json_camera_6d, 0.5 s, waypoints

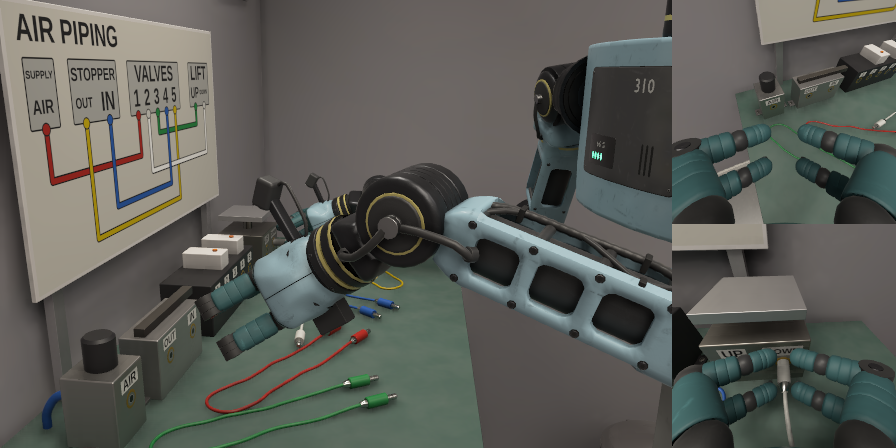R -115 25 1192, -89 35 29, 21 -25 95, 10, tips 19 -13 108, 19 13 108, -19 14 109, -19 -14 108. L -97 92 557, -70 45 56, 52 -22 83, 22, tips 19 19 109, 19 -19 109, -19 -19 109, -19 19 109. Base. Camera 380, 0 -97 -25
{"right": {"position": [-0.115, 0.025, 1.192], "rotation": [-0.398, -0.906, -0.145, 0.214, -0.245, 0.945], "gripper": 0.010, "thumb": [0.019, -0.013, 0.108], "index": [0.019, 0.013, 0.108], "middle": [-0.019, 0.014, 0.109], "ring": [-0.019, -0.014, 0.108]}, "left": {"position": [-0.097, 0.092, 0.557], "rotation": [-0.495, -0.865, 0.081, 0.519, -0.219, 0.826], "gripper": 0.022, "thumb": [0.019, 0.019, 0.109], "index": [0.019, -0.019, 0.109], "middle": [-0.019, -0.019, 0.109], "ring": [-0.019, 0.019, 0.109]}, "base": [0.000, 0.000, 0.000]}

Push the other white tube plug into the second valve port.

{"right": {"position": [-0.087, 0.003, 1.159], "rotation": [-0.421, -0.880, -0.218, 0.029, -0.253, 0.967], "gripper": 0.021, "thumb": [0.019, -0.019, 0.109], "index": [0.019, 0.019, 0.109], "middle": [-0.019, 0.020, 0.109], "ring": [-0.019, -0.020, 0.109]}, "left": {"position": [-0.097, 0.092, 0.557], "rotation": [-0.495, -0.865, 0.081, 0.519, -0.219, 0.826], "gripper": 0.022, "thumb": [0.019, 0.019, 0.109], "index": [0.019, -0.019, 0.109], "middle": [-0.019, -0.019, 0.109], "ring": [-0.019, 0.020, 0.109]}, "base": [0.000, 0.000, 0.000]}
